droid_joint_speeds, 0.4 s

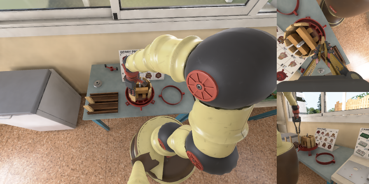R joints -9 -16 35 119 1 42 -33, 387 60 1023, 0 1 -100, -66 75 1, 10. Torso joints 234. Base. Camera 33 167 1706, 44 -18 -88, -38 -93 0

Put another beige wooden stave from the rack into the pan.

[0.07, 0.10, 0.08, -0.03, 0.00, -0.15, -0.09, 1.00, 0.000, 0.000, 0.000, 0.000]
